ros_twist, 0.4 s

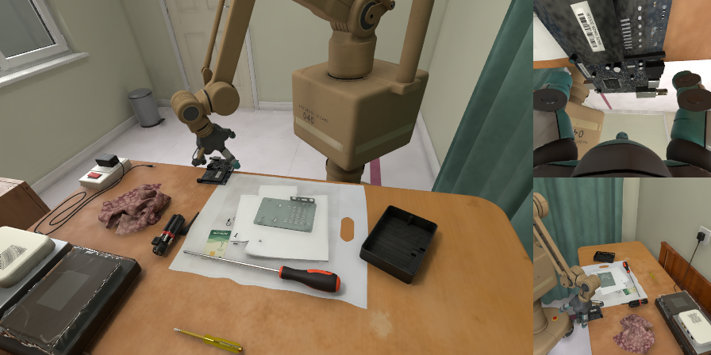R 541 -27 37, -36 -17 -92, 16 -98 12, 133, tips 0 -78 120, 67 39 119, -68 39 120. Camera 726 715 508, -32 -71 -62, -87 48 -10

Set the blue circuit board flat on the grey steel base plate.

twist: {linear: {x: -0.010, y: -0.009, z: -0.026}, angular: {x: -0.22, y: 0.05, z: 0.24}}
gripper: {position: 0.133}
thumb: {thumb_x: 0.000, thumb_y: 0.000, thumb_z: 0.000}
index: {index_x: 0.000, index_y: 0.000, index_z: 0.000}
middle: {middle_x: 0.000, middle_y: 0.000, middle_z: 0.000}
